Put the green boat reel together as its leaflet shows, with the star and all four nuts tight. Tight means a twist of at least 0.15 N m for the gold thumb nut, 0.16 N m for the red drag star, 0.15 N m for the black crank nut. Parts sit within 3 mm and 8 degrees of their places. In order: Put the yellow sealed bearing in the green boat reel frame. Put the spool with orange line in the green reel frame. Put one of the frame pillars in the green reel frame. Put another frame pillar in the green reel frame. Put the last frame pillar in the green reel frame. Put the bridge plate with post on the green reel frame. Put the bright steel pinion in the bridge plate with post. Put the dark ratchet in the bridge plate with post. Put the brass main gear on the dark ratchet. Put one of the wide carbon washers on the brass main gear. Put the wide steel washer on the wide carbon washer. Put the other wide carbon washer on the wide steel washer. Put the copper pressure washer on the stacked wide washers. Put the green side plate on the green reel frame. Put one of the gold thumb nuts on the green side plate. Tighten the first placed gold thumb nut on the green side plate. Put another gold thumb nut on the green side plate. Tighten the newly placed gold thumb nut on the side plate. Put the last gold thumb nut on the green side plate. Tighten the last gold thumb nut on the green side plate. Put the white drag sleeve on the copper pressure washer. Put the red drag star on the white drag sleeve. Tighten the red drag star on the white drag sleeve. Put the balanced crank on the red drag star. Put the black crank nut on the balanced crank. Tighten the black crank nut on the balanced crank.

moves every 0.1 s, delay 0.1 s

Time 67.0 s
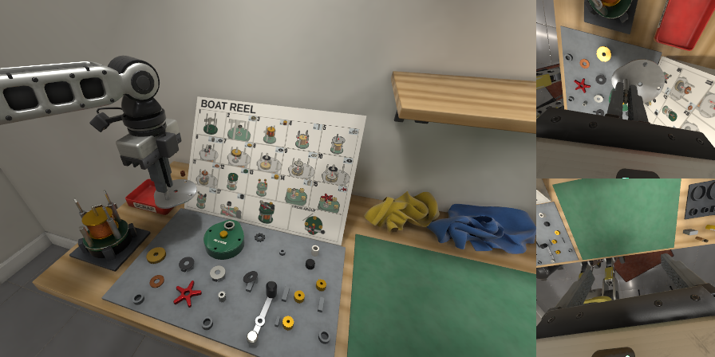C536 R598534287500600500597500477110e622511227 L444582355500600500531500595009e399525299 E513536

L453486487
L452489487
L452490486
L453492486
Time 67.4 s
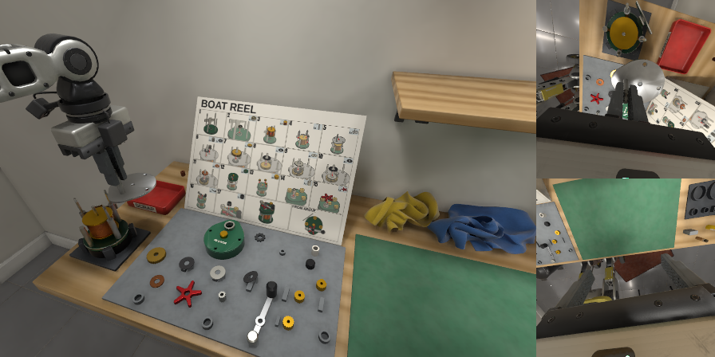C536 R598534287500600500597500477110e622511227 L424575350500600500531500595009e387526288 E513536

L457497487
L472509492
L488518497
L497514499
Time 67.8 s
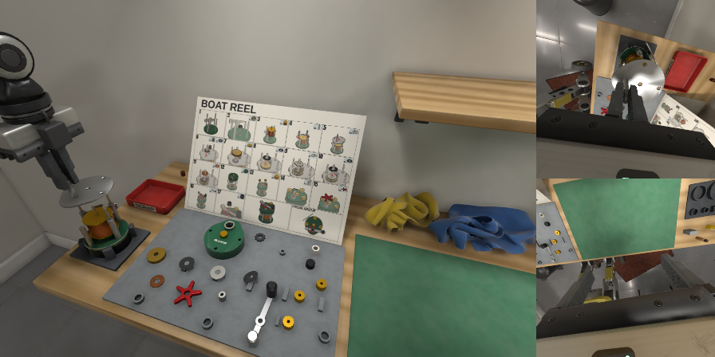C536 R598534287500600500597500477110e622511227 L407574345500600500531500595009e380529278 E513536

hold
L500500500
hold
hold
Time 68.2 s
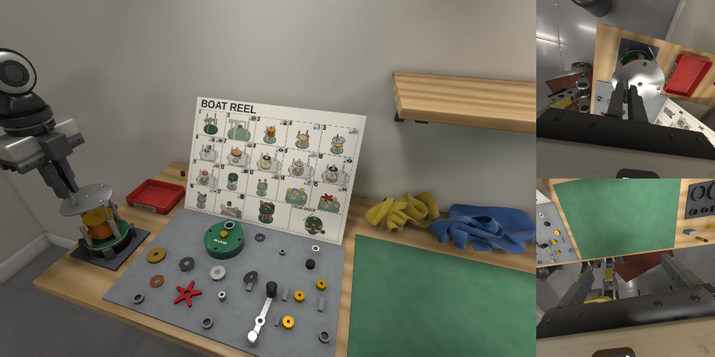C536 R598534287500600500597500477110e622511227 L405579345500600500531500595009e380530278 E513536

L500502501501499500500
L500504501
L499505501
L499505501e501497501
L500505500
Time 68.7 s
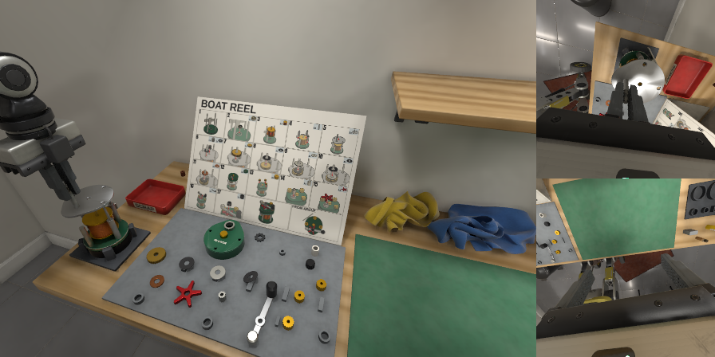C536 R598534287500600500597500477110e622511227 L405580345500600500530500595009e380530277 E513536

L501504500
L500506500
L500505500
L500505500
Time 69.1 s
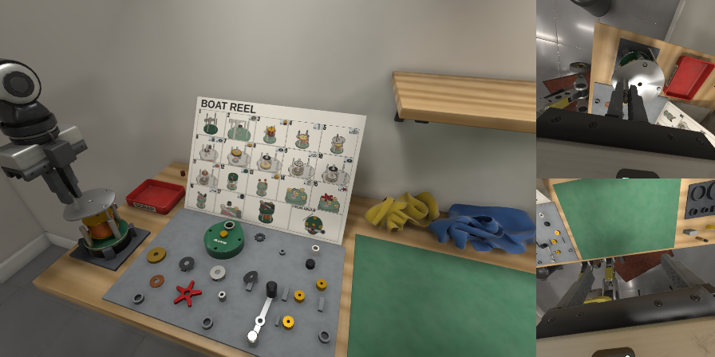C536 R598534287500600500597500477110e622511227 L405582345500600500530500595009e380530277 E513536

L500505500
L499505500
L499505500
L500505500
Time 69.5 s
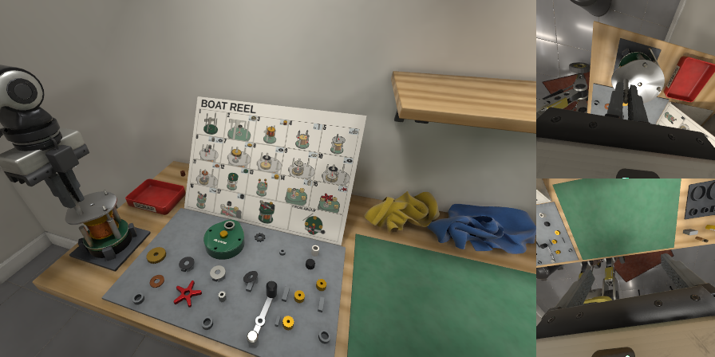C536 R598534287500600500597500477110e622511227 L405585345500600500530500595009e380530277 E513536

L500505500
L500505500
L500505500
L500504500
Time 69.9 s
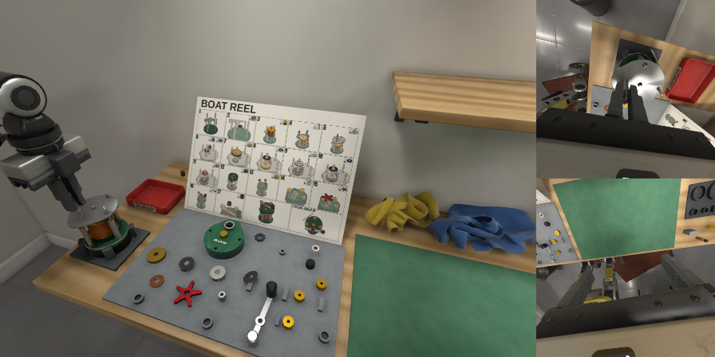C536 R598534287500600500597500477110e622511227 L405587345500600500530500595009e380531277 E513536

L500505500
L500505500
L500505500
hold
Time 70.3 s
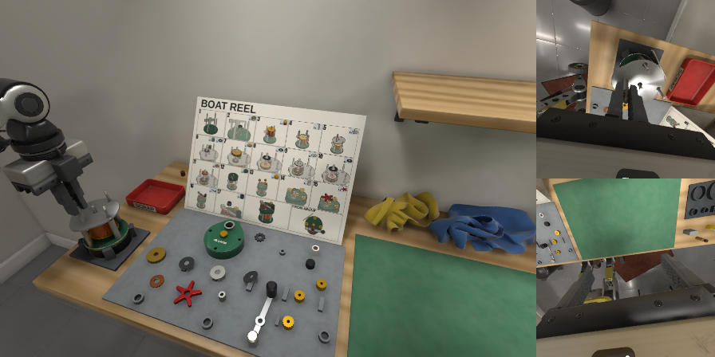C536 R598534287500600500597500477110e622511227 L405590345500600500530500595009e380531277 E513536

hold
L500501500500500500514
L500501500500500500509
hold
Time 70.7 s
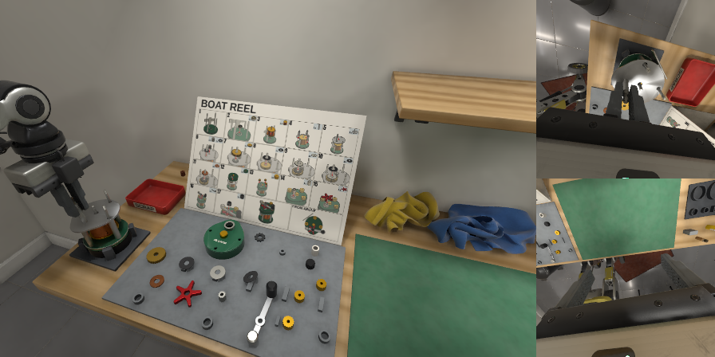C536 R598534287500600500597500477110e622511227 L405590345500600500530500595011e379531277 E513536

hold
L500497500
L500485500
L501472500
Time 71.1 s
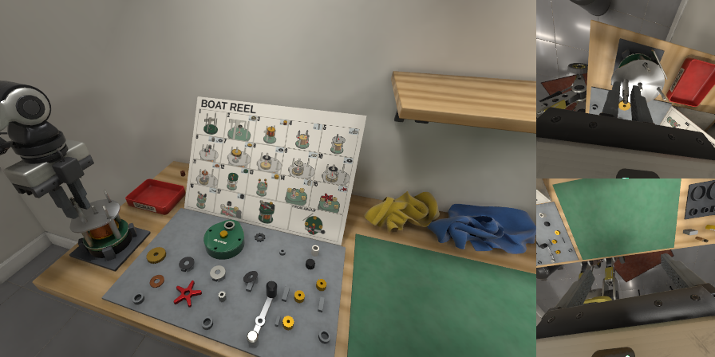C536 R598534287500600500597500477110e622511227 L405590345500600500530500595018e380531277 E513536

L508465497500501500500
L518467493499504500508
L531486488499507500500
L541508485500508500500
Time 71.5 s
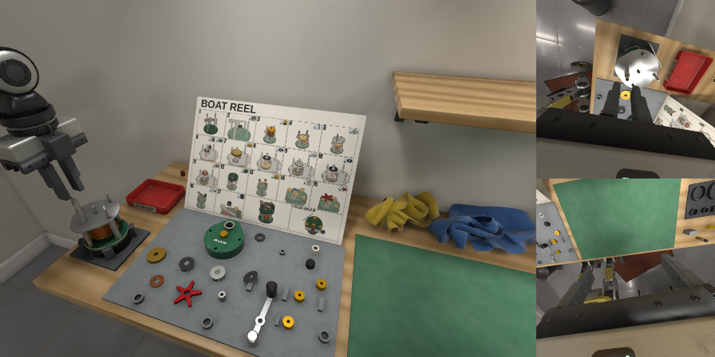C536 R598534287500600500597500477110e622511227 L409576343500600500533500594025e380529278 E513536

L544519483500509500500e504497506
L544521483500510500500
L544521484500510500500
L544523484499509499500
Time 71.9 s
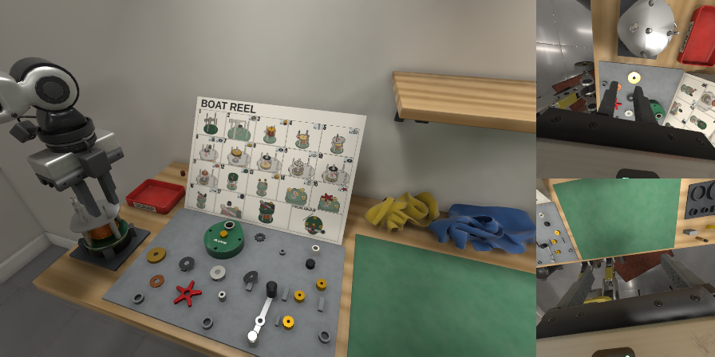C536 R598534287500600500597500477110e622511227 L427582336499600501545500589026e382528280 E513536

L545522483500509499500
L545522482500510500500
L544521482500510500500
L544521483500509499500e522499524
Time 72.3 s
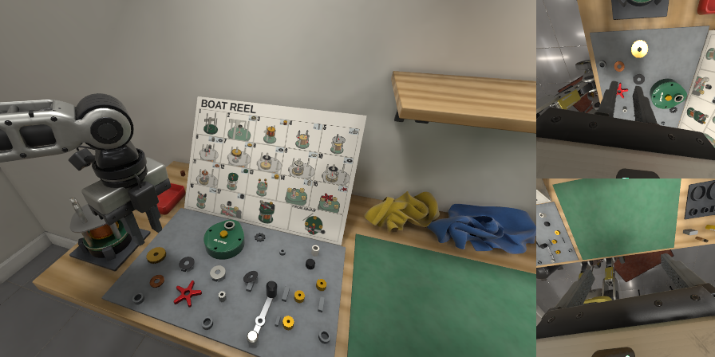C536 R598534287500600500597500477110e622511228 L447592329499600500558500581026e388528289 E513536

L544521483500509499500
L543520483500509500500
L540523484500509500500
L535525487500508499500
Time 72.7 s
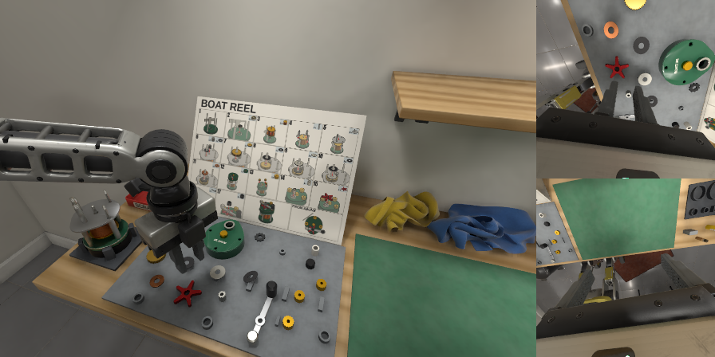C536 R598533287500600500597500477110e622511228 L466601321499600500569500573026e400529301 E513536

L522526492
L509524497500502499500e512509507
L502515499
hold
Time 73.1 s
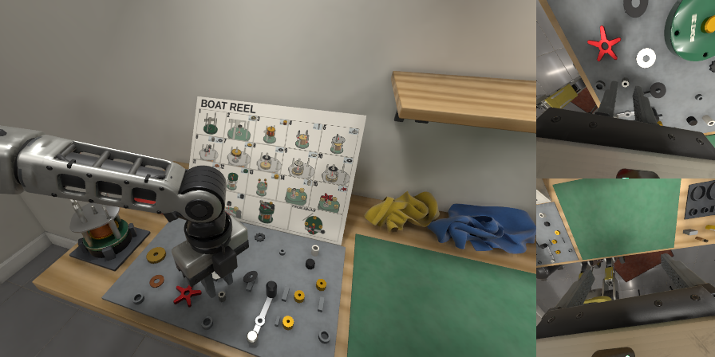C536 R598534287500600500597500477110e622511227 L476612317500600500574500567026e409534307 E513536

hold
hold
hold
hold
L500507500
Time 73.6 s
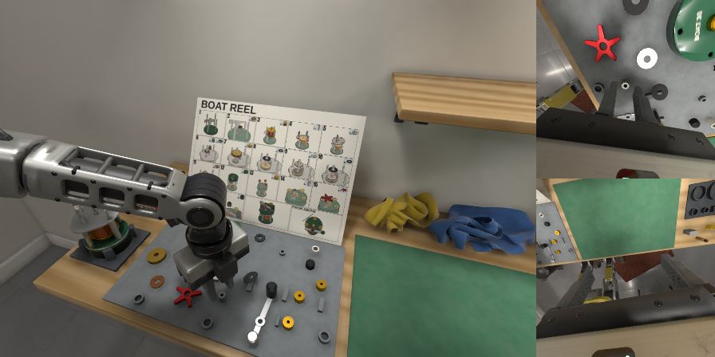C536 R598534287500600500597500477110e623511227 L477614317500600500575500567026e409535307 E513536

L500514500
L500514499
L500510499
L500506500
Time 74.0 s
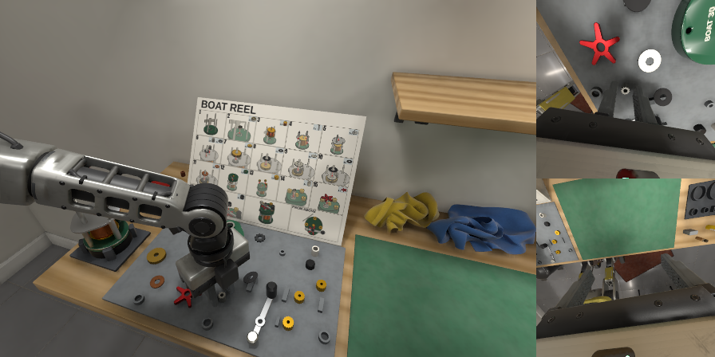C536 R598534287500600500597500477110e622511227 L477619317500600500574500567026e410537307 E513536

hold
hold
L500500500500500500474
hold
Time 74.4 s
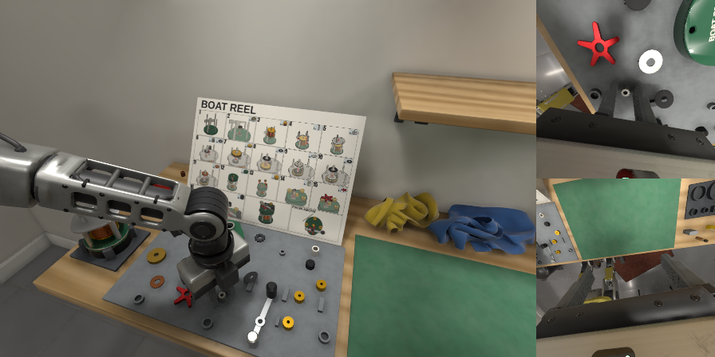C536 R598534287500600500597500477110e622511227 L477620317500600500575500567025e410538308 E513536

hold
hold
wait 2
L498486501
L494473503500501500500
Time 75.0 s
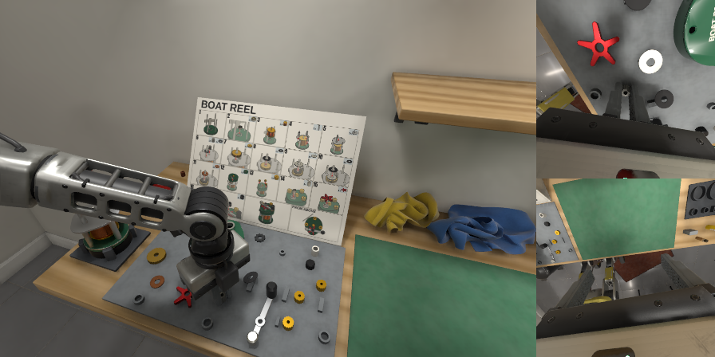C536 R598534287500600500597500477110e622511227 L477620317500600500575500567013e410538307 E513536

L483468508500504500500
L472468514500506501500
L464472518499508501500
L460476520499509500500e474489478
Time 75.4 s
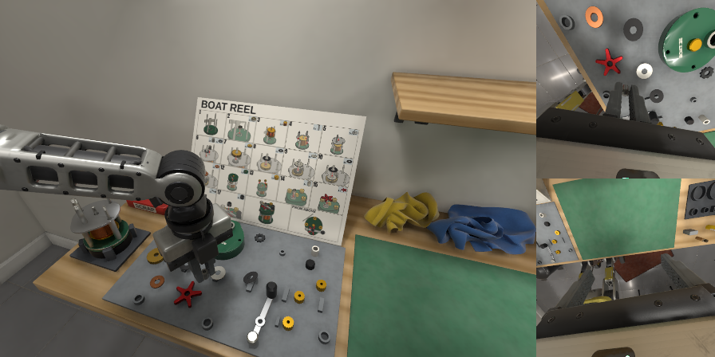C536 R598534287500600500597500477110e622511227 L468606321500600500579500561013e402532303 E513536

L458478520500509500500
L458478520500509500500
L459479520500509501500
L459479521500508501500
